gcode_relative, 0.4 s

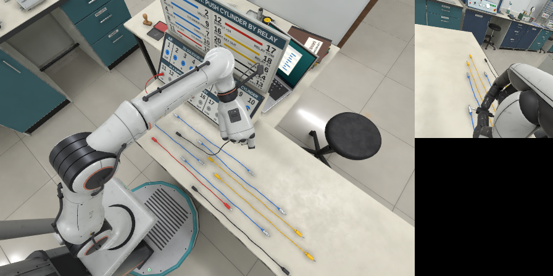R 662 -202 218, 19 -19 -96, -65 -76 2, 0, tips 25 53 154, 26 80 157, 9 64 89, -15 61 79, -32 60 72. Base. Camera 382 -278 892, 24 26 -93, 64 -76 -5

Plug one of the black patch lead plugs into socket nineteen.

G91 G1 X0.1 Y47.7 Z-10.7 A2.9 B3.3 C11.5 S0.5
